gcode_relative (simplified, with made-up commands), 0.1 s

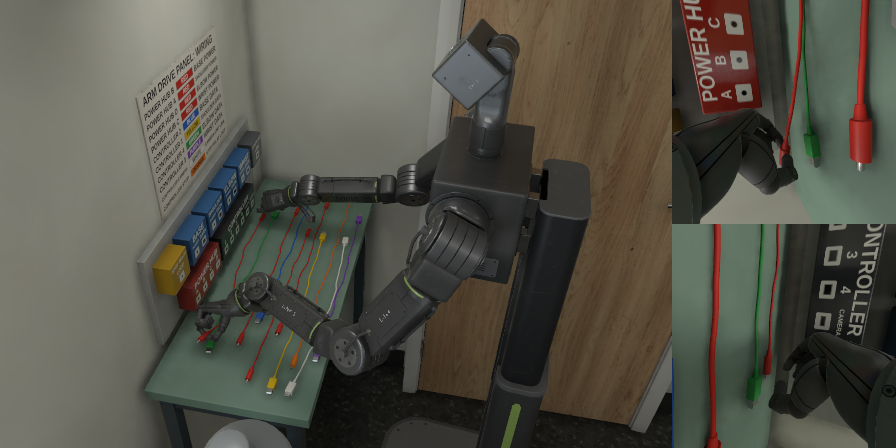R 666 -348 888, 42 -60 -68, 83 56 1, 8, tips 14 25 90, 15 54 91, 5 36 59, -8 33 53, -18 33 48. L 619 185 887, 28 67 -69, -92 38 -1, 3, tips 15 -28 90, 16 -50 91, 5 -37 54, -8 -35 48, -18 -34 44. Base. Camera 20 1047 1975, 24 -76 -60, -95 -30 0

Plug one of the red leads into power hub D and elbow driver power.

T1 G91 G1 X-0.7 Y0.4 Z0.8 A0.0 B0.0 C0.0 S3.5
T1 M100 (index) -0.3 -1.2 -0.3
T2 G91 G1 X-1.8 Y-0.5 Z1.0 A0.0 B0.0 C0.0 S0.0
T2 M100 (ring) -0.4 -1.2 -0.9
T2 M100 (little) -0.2 -0.8 -1.0
